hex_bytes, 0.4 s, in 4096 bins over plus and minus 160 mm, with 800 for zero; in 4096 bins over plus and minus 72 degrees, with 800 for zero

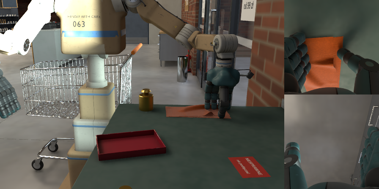R -578 323 963, 0 100 0, 100 0 -9, 156, tips 0 -96 181, 43 93 184, 14 93 184, -14 93 184, -43 93 184. L 316 373 1056, 0 100 -1, -10 -1 -100, 72, tips 0 27 180, 43 -70 183, 14 -70 183, -14 -70 183, -43 -70 183. Camera 401, 0 28 96, 100 1 0

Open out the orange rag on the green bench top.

8007FF8008008008000008008008008008008008008008008008008008008008007FF8018008008008007B08008008008007A98038007A98038007A98038007A9803
